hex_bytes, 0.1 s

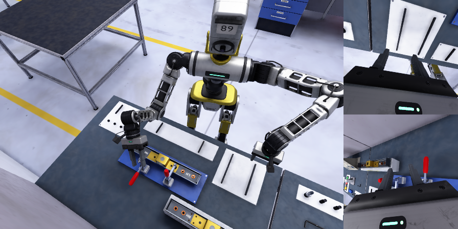R -190 847 326, 15 64 -75, -88 43 19, 42. L 360 895 342, 0 100 0, -88 0 48, 61. Base. Camera 1067, -4 82 57, 100 5 0

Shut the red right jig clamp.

82686180A7EA73C86B9E6800800800800800800726800800800
